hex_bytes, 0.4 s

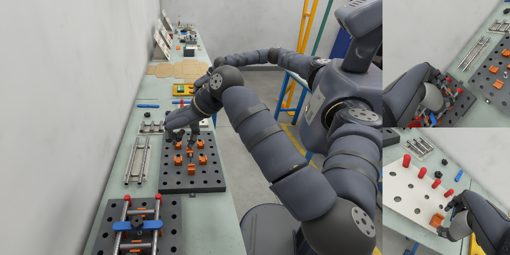R 61 566 1138, 0 100 0, -100 0 -7, 24, tips 15 20 124, 15 74 125, 6 44 74, -10 40 66, -21 39 60. L -21 368 458, 0 100 0, 95 0 -30, 17, tips 15 -25 125, 15 -69 125, 7 -43 75, -10 -40 66, -22 -39 60. Base. Camera 1504, 1 57 82, 100 -1 0

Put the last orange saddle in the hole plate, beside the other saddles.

7EE7F6853800800800C04800800800800800800800800800800800800800800800800800800800800800D47800800800800800800800800800800800800800800800800800800
